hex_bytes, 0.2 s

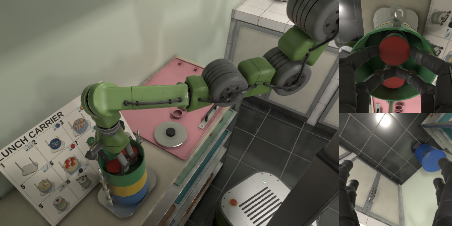R 677 658 1162, 0 100 0, -99 0 -12, 126, tips 18 -74 147, 18 74 147, -18 74 147, -18 -74 147. L -157 663 439, 0 100 0, -85 0 53, 42, tips 18 27 147, 18 -31 147, -18 -5 140, -18 6 140. Base. Camera 859, 0 72 69, 100 0 0

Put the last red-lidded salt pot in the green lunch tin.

8008008008008008000008008008008008008008008008008008008007FF80481C800800800CA9800800800800800800800800800800800800800800800
